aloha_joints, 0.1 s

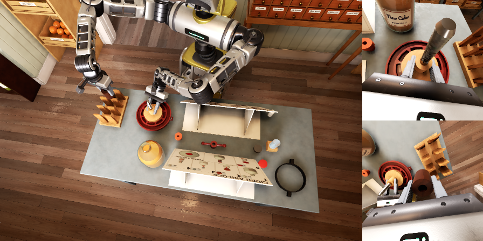R joints 120 47 -121 89 -69 83 -152, 485 -280 1092, 0 0 -100, 12 -99 0, 44. L joints 86 -12 -118 95 40 -86 123, 419 -106 930, 73 1 -68, 1 -100 0, 34. Torso joints 477. Base. Camera 716 323 1922, -30 -24 -92, -50 86 -7
[1.503, -0.217, -2.054, 1.660, 0.693, -1.501, 2.142, 0.31, 2.102, 0.825, -2.118, 1.554, -1.211, 1.447, -2.651, 0.40, 0.477, 0.000, 0.000, 0.000]

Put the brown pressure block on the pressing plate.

[1.503, -0.217, -2.054, 1.660, 0.693, -1.501, 2.142, 0.58, 2.102, 0.825, -2.118, 1.554, -1.211, 1.447, -2.650, 0.31, 0.477, 0.000, 0.000, 0.000]
